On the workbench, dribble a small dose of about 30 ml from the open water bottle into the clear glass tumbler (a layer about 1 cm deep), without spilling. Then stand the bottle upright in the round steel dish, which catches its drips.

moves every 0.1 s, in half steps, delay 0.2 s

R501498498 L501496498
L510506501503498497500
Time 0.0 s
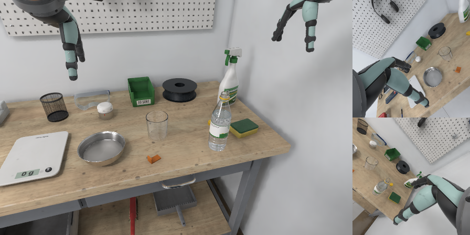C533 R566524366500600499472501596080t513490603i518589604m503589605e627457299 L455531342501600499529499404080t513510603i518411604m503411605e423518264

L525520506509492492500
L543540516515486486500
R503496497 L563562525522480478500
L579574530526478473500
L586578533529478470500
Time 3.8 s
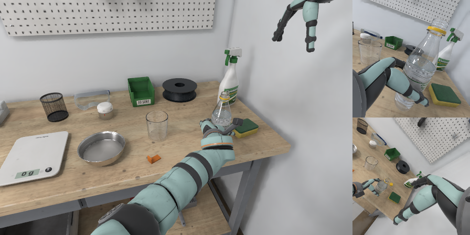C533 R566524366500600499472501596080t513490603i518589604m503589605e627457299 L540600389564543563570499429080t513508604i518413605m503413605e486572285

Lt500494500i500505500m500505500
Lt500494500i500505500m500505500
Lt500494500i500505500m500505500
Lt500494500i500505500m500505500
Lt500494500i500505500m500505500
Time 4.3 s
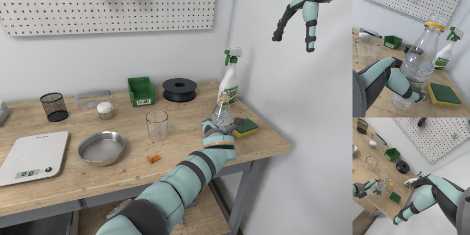C533 R566524366500600499472501596080t513490603i518589604m503589605e627457299 L541600390564543563571499429065t513499604i518422605m504421605e488571285

L499496497501500498500t500499500i500505500m500505500
Li500501500m499500500
Lt501483499i500510500m500505500
Lt502465494i500520498m500510499
Lt504454486i499528494m501516497
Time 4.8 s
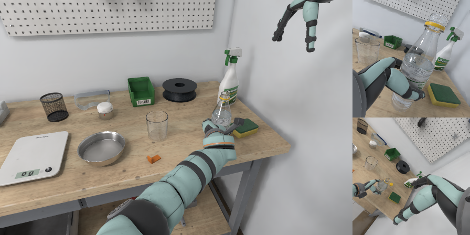C533 R566524366500600499472501596080t513490603i518589604m503589605e627457299 L541600390564543563571499429057t513496604i518427605m503425605e489571285

Li499527494m500516497
Lt503456484i499529493m500519496
L495496496t503458485
Li500530493
hold
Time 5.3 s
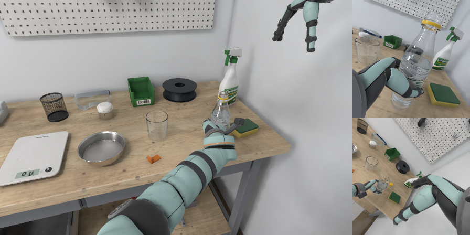C533 R566524366500600499472501596080t513490603i518589604m503589605e627457299 L541600390564543563571499429047t514489604i517430605m503427605e489571285

hold
hold
L494486494
L486474491499498502500
L466464487497492503500
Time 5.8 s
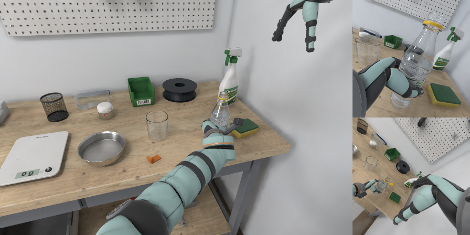C533 R566524366500600499472501596080t513490603i518589604m503589605e627457299 L541600390564543563571499429047t513488604i519431605m503427605e488571285

L447458483496488505500e458504493
L427462480492484512500e453502491
L415468478487480519500e457500490
L415474476484480522500e466500493
L422478481484480524500e474498496
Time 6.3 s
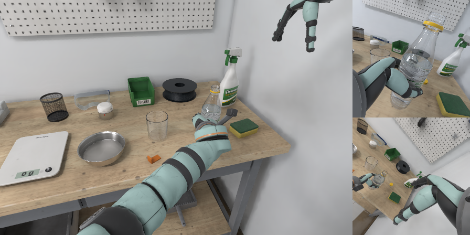C533 R566524366500600499472501596080t513490603i518589604m503589605e627457299 L529593387556549567577500436047t511488604i519431605m504427605e479573283

L425484484483482526500t507459485e481494500
L428486487482484528500e486492504
L430488490482484528500e489490507
L434490491484486529500e491490508
L434488491486486529500e491488508
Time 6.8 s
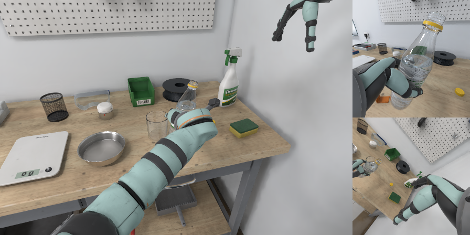C533 R566524366500600499472501596080t513490603i518589604m503589605e627457299 L507589383531569565586510449046t513488604i519431605m504427605e471573281

L434490491484486530500e493486508
L435494491484488530500e492486510
L439496493486488531500e492486510
L439496495486490531500
L438494496486490531500
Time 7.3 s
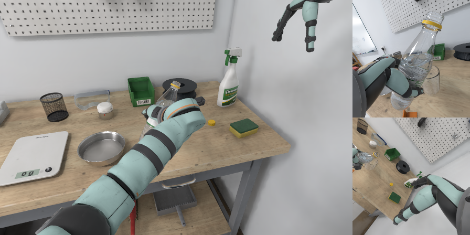C533 R566524366500600499472501596080t513490603i518589604m503589605e627457299 L488589381503583556586526457046t514488604i519431605m504428605e468570283

L442496496483492532500
L446496497483494532500
L448494500484494530500
L449496500484496529500
L460496500486498525500
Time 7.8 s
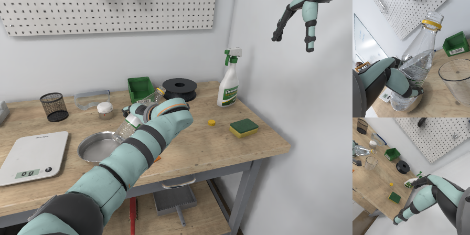C533 R566524366500600499472501596080t513490603i518589604m503589605e627457299 L471589380473586543579545458046t514488604i519432605m504428605e466566285

L471494499488498517500e496480511
L482494498492498512500
L490494499496500507500
L497494497t503456482i498531491m500520495
L499494496499500502500
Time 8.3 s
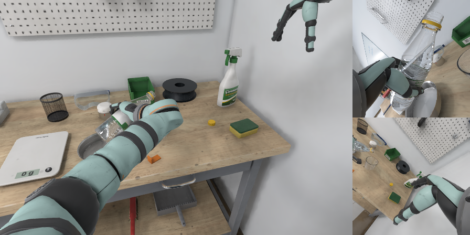C533 R566524366500600499472501596080t513490603i518589604m503589605e627457299 L460590381455584532570555454046t515488604i519432605m504428605e465562287

hold
hold
hold
hold
L501494496
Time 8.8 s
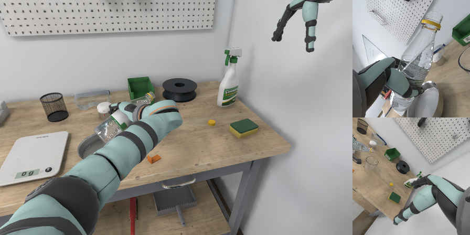C533 R566524366500600499472501596080t513490603i518589604m503589605e627457299 L460590381454583531569556454045t515488604i519432605m504429605e465562287

L503494497
hold
hold
L501494496
hold
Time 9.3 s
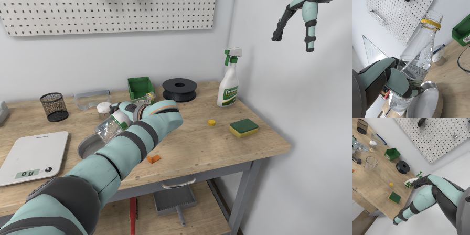C533 R566524366500600499472501596080t513490603i518589604m503589605e627457299 L460590381454583531569556454041t514486604i519434604m503430605e465562288

hold
hold
hold
hold
hold
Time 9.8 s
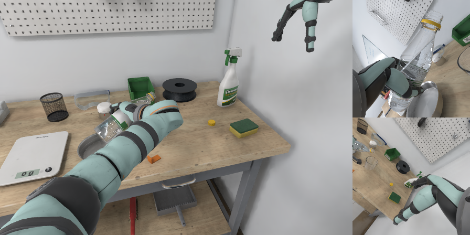C533 R566524366500600499472501596080t513490603i518589604m503589605e627457299 L460590381454583531569556454042t514487604i519434604m503430605e465562288

hold
L501512496494498504500
L501530498488496511500
L504534499485496514500
L504526499487496515500
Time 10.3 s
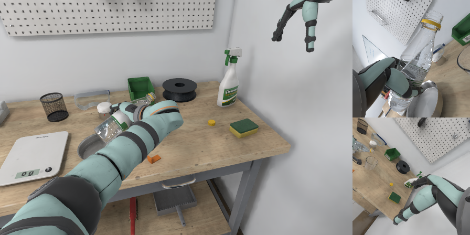C533 R566524366500600499472501596080t513490603i518589604m503589605e627457299 L460591381452583529569556453042t514487604i519434604m503430605e466562288

L501508496487498513500
L499488496491500510500
hold
hold
L499494496500500500500
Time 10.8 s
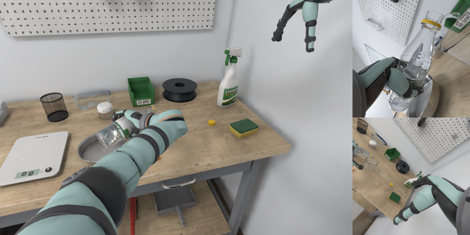C533 R566524367500600499472501596080t513490603i518589604m503589605e627457299 L460597381442579518563558448042t514487604i519434604m503431605e474561291

hold
hold
hold
hold
hold
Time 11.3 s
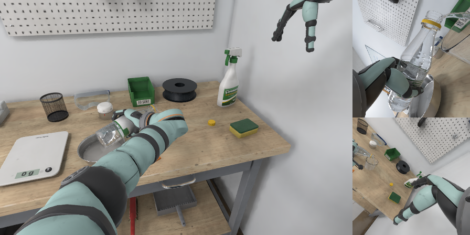C533 R566524366500600499472501596080t513490603i518589604m503589605e627457299 L460597381441579518563558448042t514487604i519434604m503431605e474561291

hold
hold
hold
L501496496501500498500
L503500499507500492500
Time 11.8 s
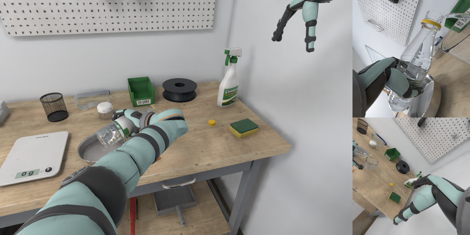C533 R566524366500600499472501596080t513490603i518589604m503589605e627457299 L460597381441579518563558448042t514487604i519434604m503431605e474561291

L503500499513500485500
L504484499520500479500
L508466501521500475500
L506462502518500478500e478494497
L506468502514500483500
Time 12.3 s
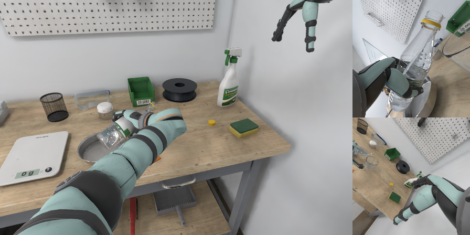C533 R566524367500600499472501596080t513490603i518589604m503589605e627457299 L461597382450583525569556453042t514487604i519434604m503431605e472562290

L504480501509500492500
hold
L501494496500500500500
hold
hold
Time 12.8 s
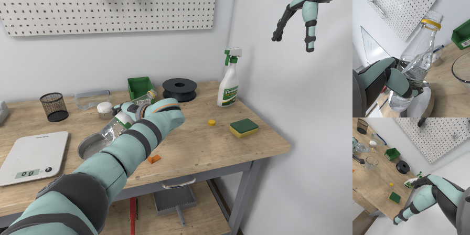C533 R566524366500600499472501596080t513490603i518589604m503589605e627457299 L462591383460585534575552459042t514487604i519434604m503431605e468562289

hold
hold
hold
hold
hold
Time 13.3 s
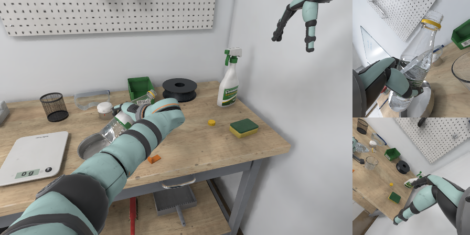C533 R566524366500600499472501596080t513490603i518589604m503589605e627457299 L462591383461585534575551459042t514487604i519434604m503431605e468562289

hold
L499492497504500495500
L499490497510500489500
L497486497516500482500
L495482496520500477500
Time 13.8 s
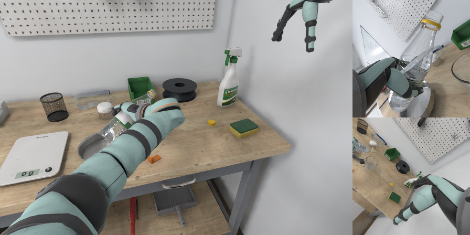C533 R566524366500600499472501596080t513490603i518589604m503589605e627457299 L462591383462585535576551460042t514487604i519434604m503431605e468562288

L493482496523500474500
L490482497524500472500
L489482496524500472500e471504484
L487480496523500474500
L485480495523500474500
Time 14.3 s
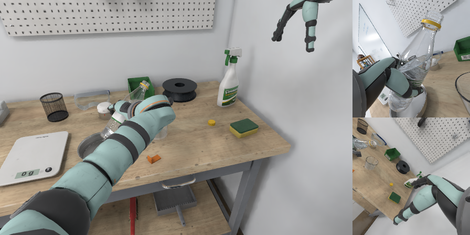C533 R566524366500600499472501596080t513490603i518589604m503589605e627457299 L462588384481584552586539468042t514487604i519434604m503430605e462565284

L483478494524500472500
L481478494524500472500
L481478494523500474500
L475480492523500474500e470502475
L473480491524502472500
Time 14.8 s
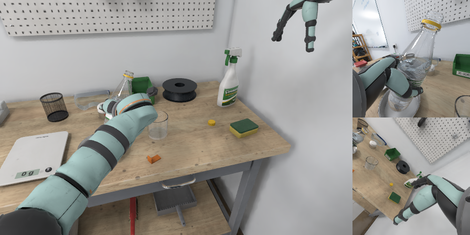C533 R566524366500600499472501596080t513490603i518589604m503589605e627457299 L458583384502572569595521475042t514487604i519434604m503430605e454567278

L470480488524502472500
L468486483523502474500
L461502479520502479500
L457522477514502483500e475508462
L466550482508500490500e488510473
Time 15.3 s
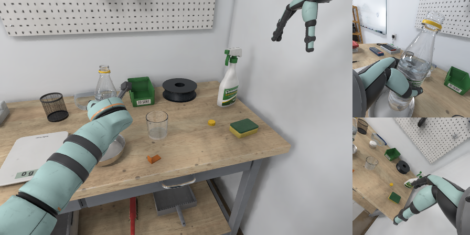C533 R566524366500600499472501596080t513490603i518589604m503589605e627457299 L451579382519552583597501477042t513487604i519435604m503430605e446569269

L482568490e513524485
L497560497e527530494
L503542497e524522497
L504524495t506457483i498529492m500518496e513510500
L501508496
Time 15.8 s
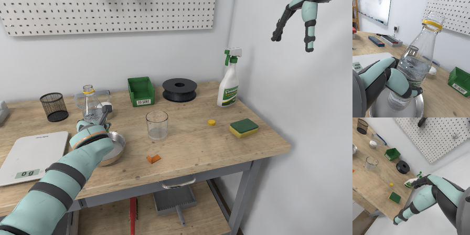C533 R565524366501600499472501596080t513490603i518589604m503589605e627457299 L443592380524544586597495476041t513487604i519435604m503430605e446574263

hold
hold
hold
hold
hold
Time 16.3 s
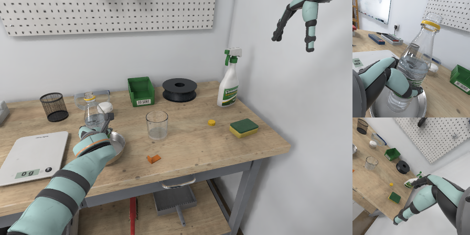C533 R566524366500600499472501596080t513490603i518589604m503589605e627457299 L444596379523545586597495476041t514487604i516434604m502432605e448576262

Lt503466489i501523495m501513497
L501494496t501488498i501508499m500504499
Lt500501500i500499500m500499500
L499494497502500501500i499499500m500499500
Lt501500500i499499500m500499500
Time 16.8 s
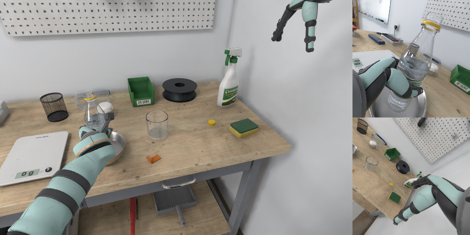C533 R566524366501600499472501596080t513490603i518589604m503589605e627457299 L444596379523545586597495476042t514488604i516434604m502431605e448576262

L501494496t501500500i500499500m500498500
L499490489t501504500i500495500m500495500
L496486480t500510501i501488501m501489500
L491478463t500517500i502482500m501485500
L488468448t500520497i502485499m501486500
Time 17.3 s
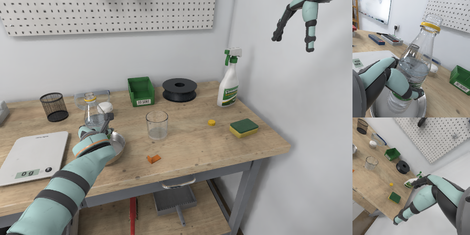C533 R566524366500600499472501596080t513490603i518589604m503589605e627457299 L443595379523544587597496476051t513492604i516430604m502428605e447576262

L484460434t500515496e462498443
L483454425t500504499e457492438
L484454425t499498501
L485456432
L489466450t500497501
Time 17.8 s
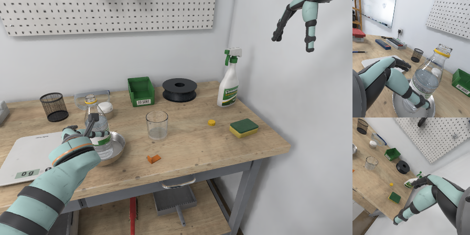C533 R566524366500600499472501596080t513490603i518589604m503589605e627457299 L440587364523544587597496476080t513515601i518411604m503411606e439576248

L493476470
L498486487
hold
L501496498
hold
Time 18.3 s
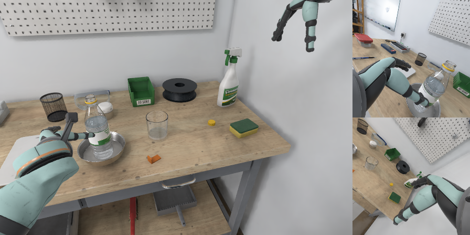C533 R565524366500600499472501596080t513490603i518589604m503589605e627457299 L437579353523544587597496476080t513510603i518411604m503411606e434574238

hold
hold
hold
hold
hold
